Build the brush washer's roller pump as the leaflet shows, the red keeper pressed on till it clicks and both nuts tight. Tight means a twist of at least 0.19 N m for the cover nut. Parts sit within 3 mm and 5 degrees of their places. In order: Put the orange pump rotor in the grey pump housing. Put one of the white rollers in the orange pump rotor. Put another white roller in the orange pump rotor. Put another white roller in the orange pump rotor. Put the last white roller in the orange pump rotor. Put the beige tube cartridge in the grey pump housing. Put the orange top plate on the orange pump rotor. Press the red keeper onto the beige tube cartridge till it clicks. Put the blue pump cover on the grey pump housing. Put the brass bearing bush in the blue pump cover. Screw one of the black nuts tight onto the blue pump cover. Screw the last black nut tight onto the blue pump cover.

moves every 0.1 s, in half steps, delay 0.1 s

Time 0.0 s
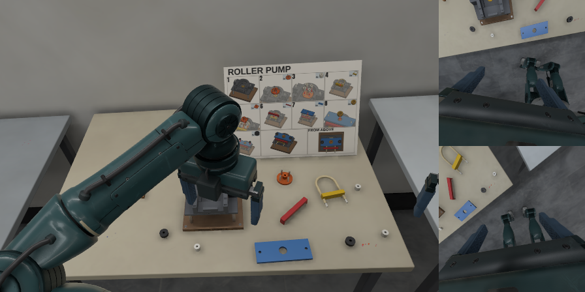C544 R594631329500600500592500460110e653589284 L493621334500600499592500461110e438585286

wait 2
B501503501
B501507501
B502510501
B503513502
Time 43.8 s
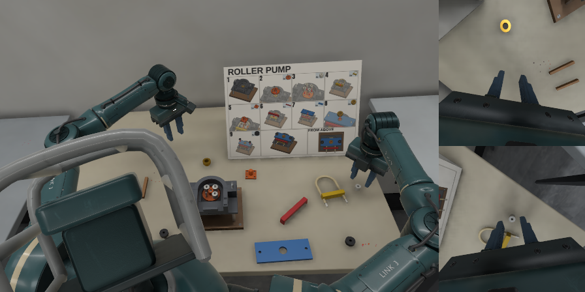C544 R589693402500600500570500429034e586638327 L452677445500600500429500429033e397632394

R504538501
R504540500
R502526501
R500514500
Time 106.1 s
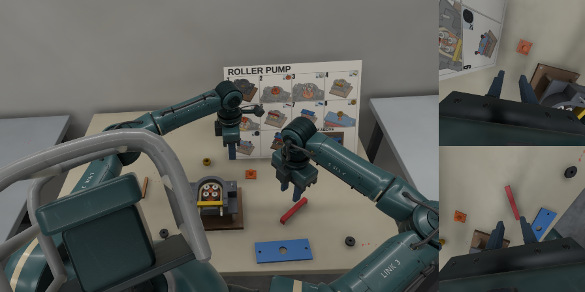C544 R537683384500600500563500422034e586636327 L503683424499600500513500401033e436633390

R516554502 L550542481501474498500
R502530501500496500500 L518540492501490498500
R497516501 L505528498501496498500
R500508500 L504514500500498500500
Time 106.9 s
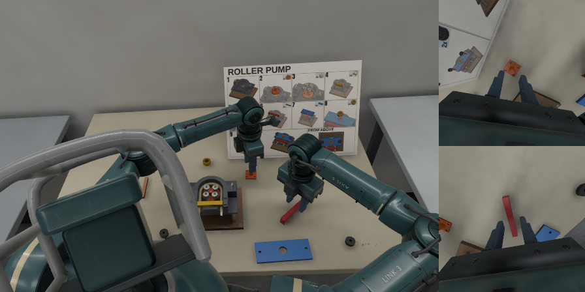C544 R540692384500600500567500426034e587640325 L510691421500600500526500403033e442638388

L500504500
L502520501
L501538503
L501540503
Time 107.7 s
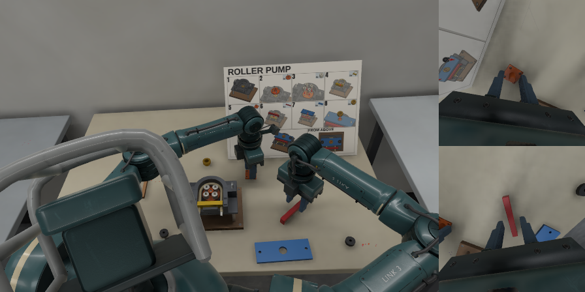C544 R540692384500600500567500426034e587640325 L510700421500600500526500403033e443642388

L500500500500500500468
hold
hold
hold
hold
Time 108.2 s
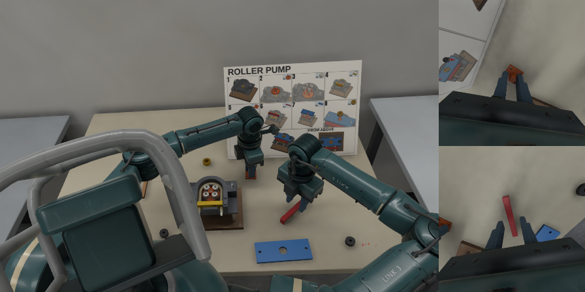C544 R540692384500600500567500426034e587640325 L510700421500600500526500403013e443642388

hold
hold
hold
R497518501500502500500 L500478500
R497534503 L499454497
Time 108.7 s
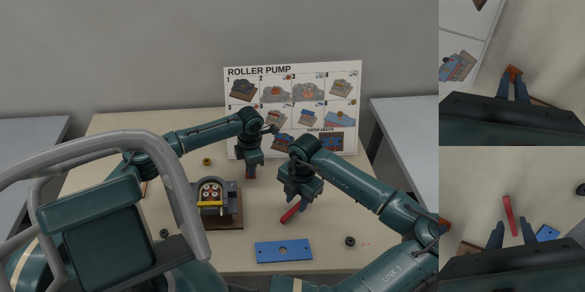C544 R539693384500600500567500426034e587641325 L510698421500600500526500403012e443642388

R497536501 L494422493
R500524500500500500466 L485404484e480444507
R498512499 L473396470498498499500
R500504500 L460402459
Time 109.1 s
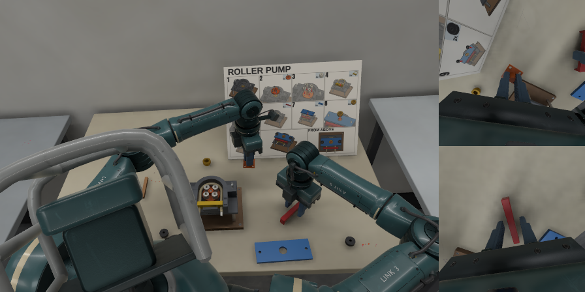C544 R539699384500600500567500425024e586643326 L507679417500600500526500404012e437631389

L448414446
L438432434499498502500
L428456426e418478514
L424478420e409476508
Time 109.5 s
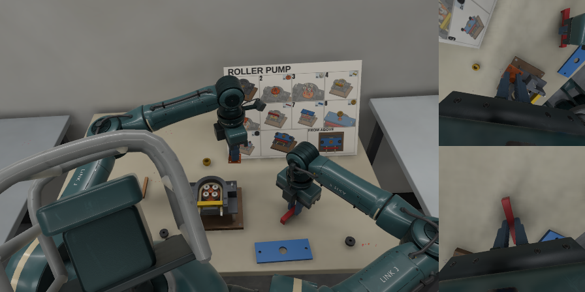C544 R539699384500600500567500425013e586643326 L496665406500600501527500404012e426626392

L425506420497498501500e415482504
L434530430e428502503
L459538457e456512503
L483536483
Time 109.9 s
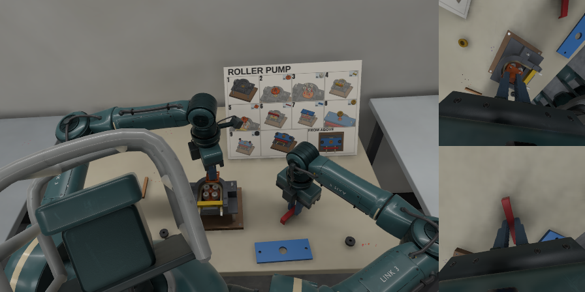C544 R539699384500600500567500425013e586643326 L481668390500600500528500404012e407623393

L496528494
L499520497
L500512500
L500506500
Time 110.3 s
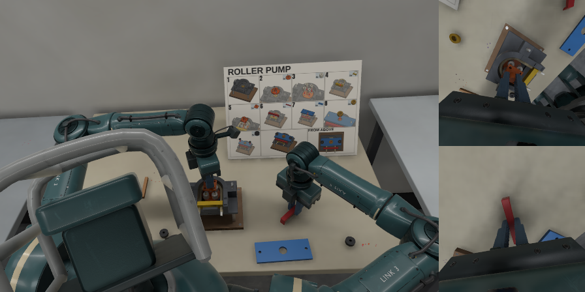C544 R539699384500600500567500425013e586643326 L481672389500600499528499404012e406626394

hold
hold
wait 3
L500504500
L501508498
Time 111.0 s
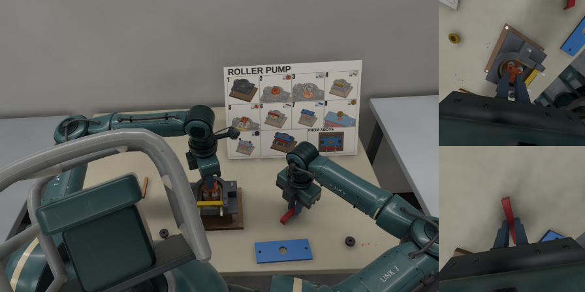C544 R539699384500600500567500425013e586643326 L481673389500600499528499404012e406626394

L501510498500498500500
L500510500
L500508500
L500508500
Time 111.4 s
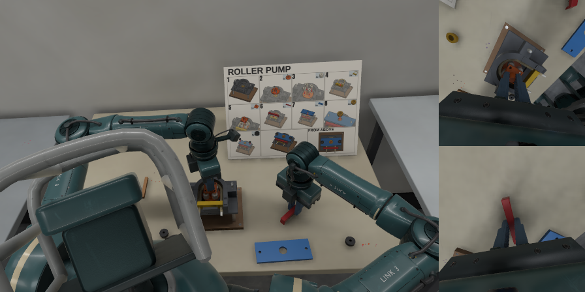C544 R539699384500600500567500425013e586643326 L481675389500600499529499404012e406627394

L500506500
L500506500500496500500
L500504500500494500500
L500504500500492500500
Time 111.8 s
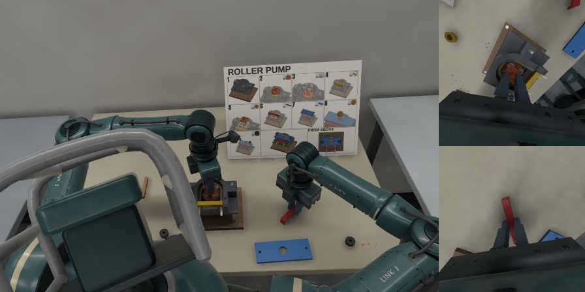C544 R539699384500600500567500425013e586643326 L481676389500600499531499405012e406628394

L500504500500492500500
L500502500500494500500
hold
hold
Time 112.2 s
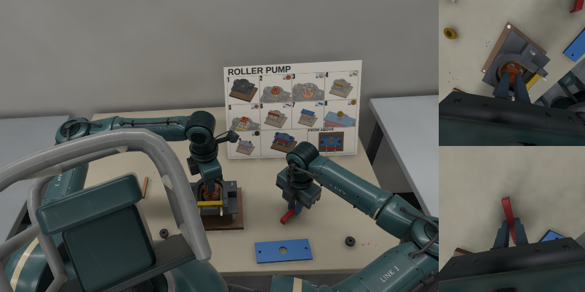C544 R539699384500600500567500425013e586643326 L481676389500600499535499406012e406628394

L500500500500500500514
L500500500500500500508
hold
hold
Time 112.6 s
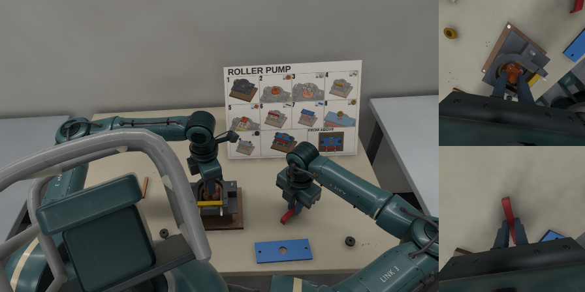C544 R539699384500600500567500425013e586643326 L481676389500600499535499406020e406628394

R500496500 L500496500
R500480500 L500478500
R498456499500502500500 L498458506500498500526
R486426497500510500500 L494444532
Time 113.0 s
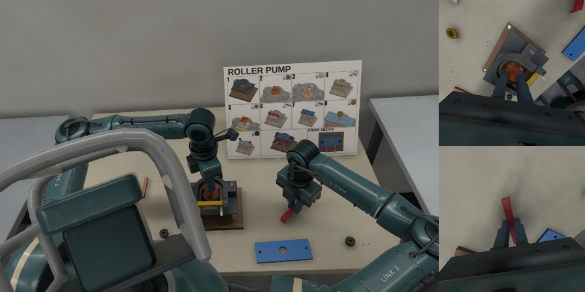C544 R539696384500600500566500425013e587643326 L481673389500600499535499406020e406627394

R472406496501518498500 L490444565500496500500
R448404495501528498500e477450532 L486464593500492500500e495484496
R429414495498534499500e467450541 L486492606501490498500e500496500
R413424493497538501500 L485516612501490498500e507508503
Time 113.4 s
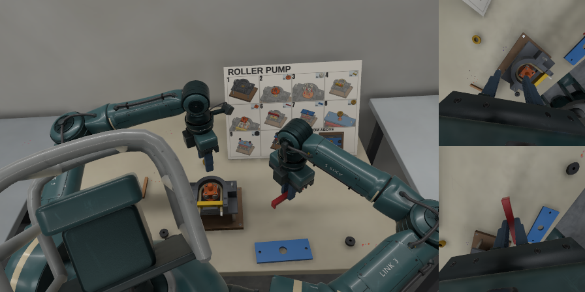C544 R531677383501600501554500416013e584635329 L478664404500600499540499408046e405623393

R405432490499540502500 L485534612500490500500
R399450490500538500500 L488554600502492501500
R390464490500538500500 L489574590502492501500
R384482490500540500500 L492590567503490499500
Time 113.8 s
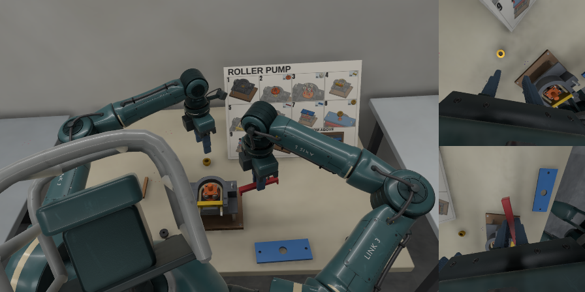C544 R510664381501600500528500404013e574626340 L476673426500600499545499411046e408626394

R385496488499538502500 L494594545503492499500
R393514489499532502500 L498574523502496501500
R405530492500524500500 L501548509502498501500
R440536494502514501500e459504523 L502526501
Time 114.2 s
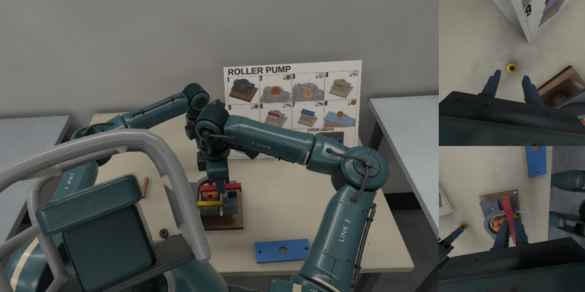C544 R484666379501600499501499400013e553621353 L474690435500600500550500413046e411637395

R475532497e484504509 L501514498
R496524500 L500506500
R498518499
R500512500
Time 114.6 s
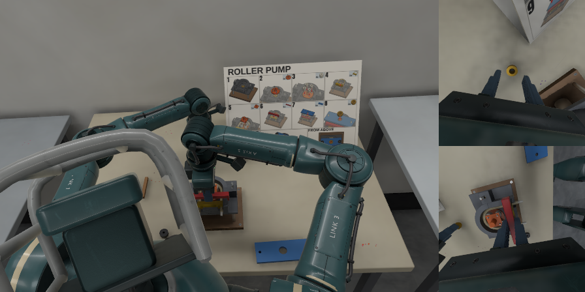C544 R481671379501600500499500400013e551622355 L474692435500600500550500413046e410637395

R500506500
hold
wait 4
R502502501
R502506501499500502500
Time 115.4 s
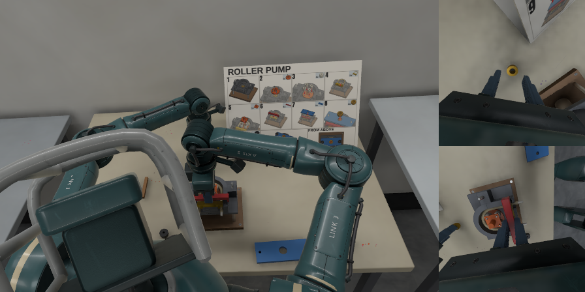C544 R481672379501600500499500400013e551623355 L474692435500600500550500413046e410637395

R502510501
R500512500499500502500
R500512500
R500512500
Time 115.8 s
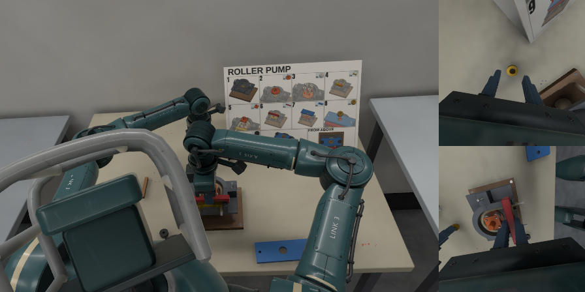C544 R481674379499600500499500400013e552624355 L474692435500600500550500413046e410637395

R500510500
R500508500
R500508500
hold
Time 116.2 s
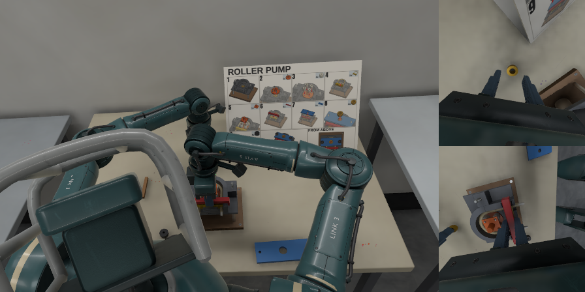C544 R481676379499600500499500400013e552625355 L474692435500600500550500413046e410637395

R500506500
hold
hold
hold
R500500500500500500500
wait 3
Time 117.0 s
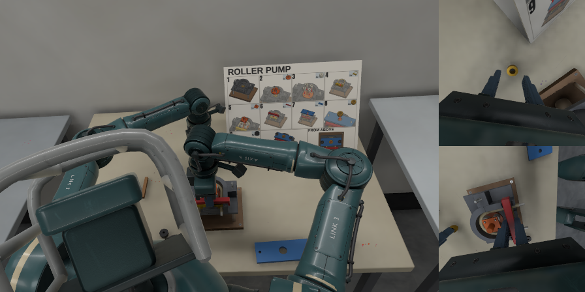C544 R481676379500600500499500400013e552625355 L474692435500600500550500413046e410637395

R500500500500500500515
R500500500500500500508
hold
hold
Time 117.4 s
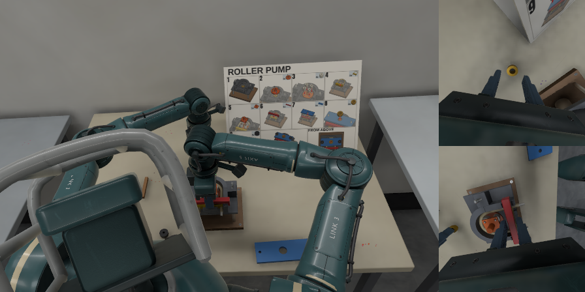C544 R481676379500600500499500400021e552625355 L474692435500600500550500413046e410637395

R500492500
R500474500497500501500
R515456495497500501540
R548448482500500500540
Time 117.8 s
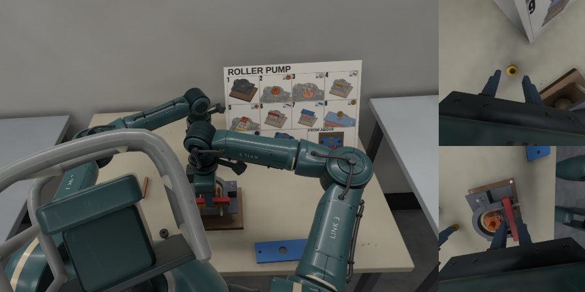C544 R481673379499600499499499400022e552624355 L474692435500600500550500413046e410637395

R582456469500498500540
R602478462500498500540
R613500457500498500500
R613516457500496500500
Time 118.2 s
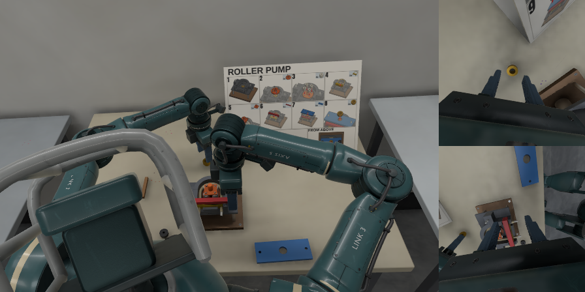C544 R499665372499600500500500400058e566622346 L474692435500600500550500413046e410637395

R613528457
R610538458499498497500e580530402
R607542459499498497500
R607546459498496499500
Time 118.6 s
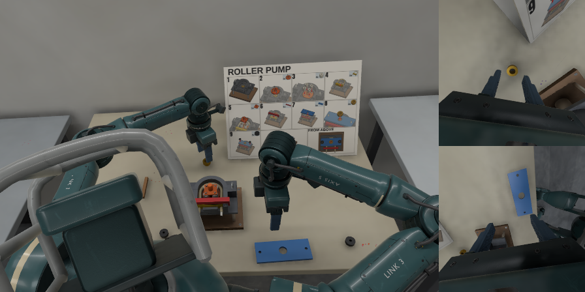C544 R526673362499600500502500400076e588630322 L474692435500600500550500413046e410637395

R598554462
R578572470
R550578481501498498500
R525564490 L500502500
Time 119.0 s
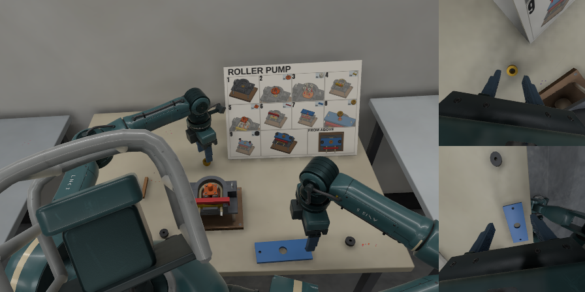C544 R542687355499600499504499400076e596638303 L474692435500600500550500413046e410637395

R507538498
R500520500
R500512500
hold
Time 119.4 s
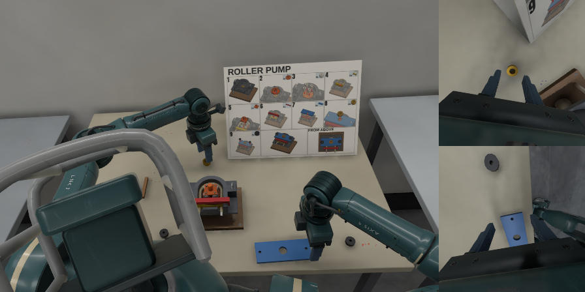C544 R543693355500600500504500400076e596640301 L474692435500600500550500413046e410637395

hold
hold
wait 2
R497514501
R497526501
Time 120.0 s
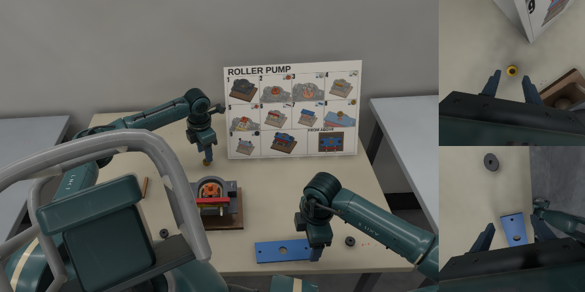C544 R543693355500600500504500400076e596640301 L474692435500600500550500413046e410638395

R500534500
R500530500
R500522500
R500512500e499494502
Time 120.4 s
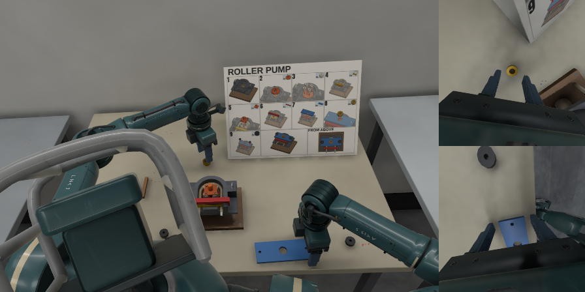C544 R543700355500600499504499400076e596643302 L474692435500600500550500413046e410638395

R500506500e500494500
hold
hold
R500500500500502500460
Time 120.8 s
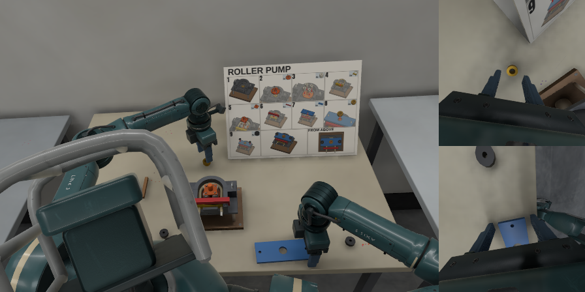C544 R543701355500600500504500400076e596642302 L474692435500600500550500413046e410638395

R500500500500502500460
R500500500500500500460
R500500500500500500460
R500500500500500500490
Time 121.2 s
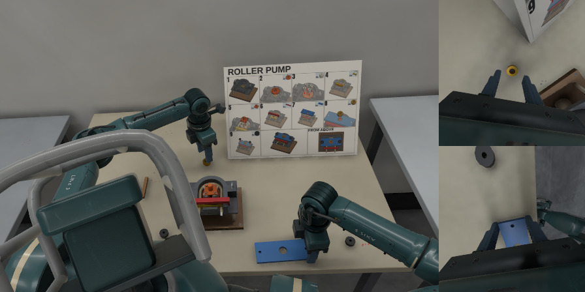C544 R543701355500600500504500400056e596642302 L474692435500600500550500413046e410638395

R500500500500500500490
R500500500500500500490
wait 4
R500480500 L500520500
R500454500 L502538501
R494424504 L502542501
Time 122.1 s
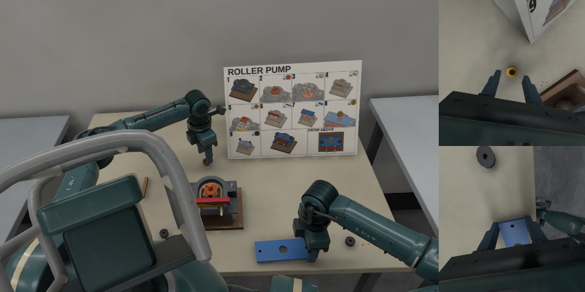C544 R543696355500600500504500400055e596641301 L474696435500600500550500413046e410640395

R488402508 L502528501500500500460
R477394515 L500514500500500500460
R465396525498502499500 L500504500500500500460
R449410538e470454579 L500500500500500500465
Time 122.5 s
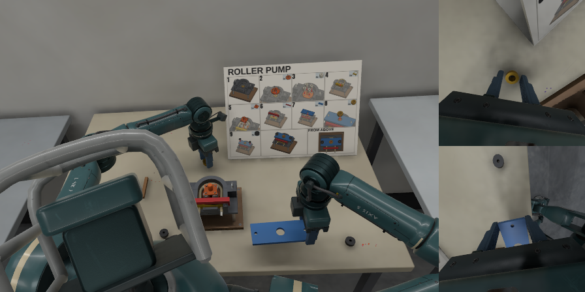C544 R540678358500600500503500400055e595636306 L475700435500600500550500413031e411642395

R433430552500502500500e458452589
R419460561500502500500e446462597
R411484567500502500500
R407496572
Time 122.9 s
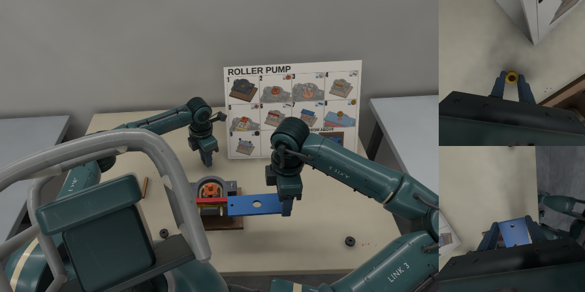C544 R522665371501600499501499400055e582625330 L475700435500600500550500413025e411641395

R405500571501502503500
R405502571501504503500
R412504567
R439512548
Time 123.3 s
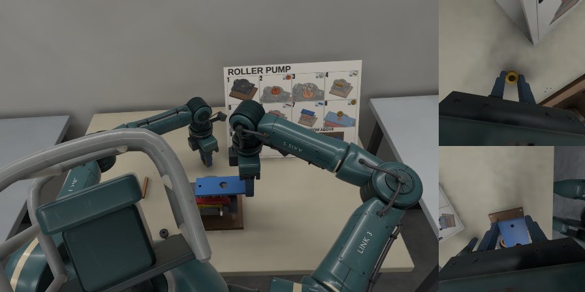C544 R504665384500600499499499400055e569624344 L475700435500600500550500413025e411641395

R469522525
R487522512
R491516507
R494508504
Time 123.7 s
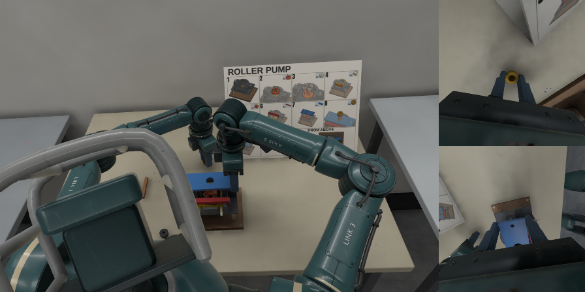C544 R498668389500600499499499400055e561625350 L475700435500600500550500413025e411641395

hold
hold
R500500500
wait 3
R500502500
R501508503500502500500
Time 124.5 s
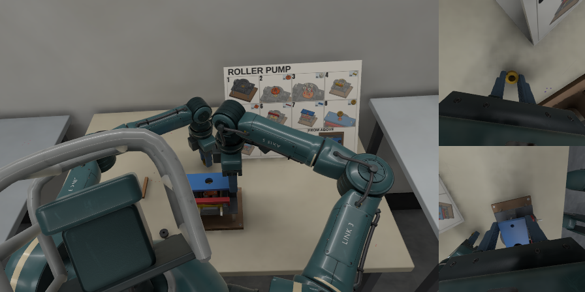C544 R497669390500600499499499400055e560625351 L475700435500600500550500413025e411641395

R501512503
R500510500
R500510500
R500510500
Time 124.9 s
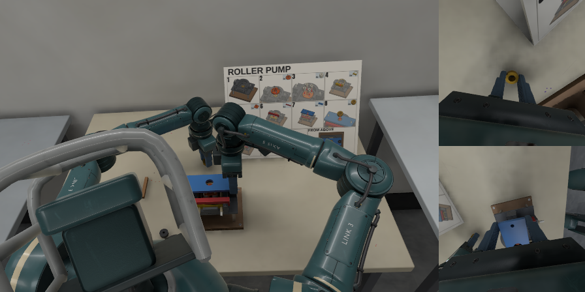C544 R497672390500600499498499400055e561627351 L475700435500600500550500413025e411641395

R500512500499500502500
R500512500
R500512500
R500510500
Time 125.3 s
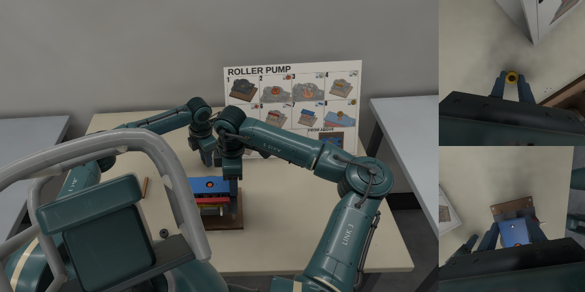C544 R497674390499600499498499400055e561628351 L475700435500600500550500413025e411641395

R500508500
R500506500
R500504500
R500502500
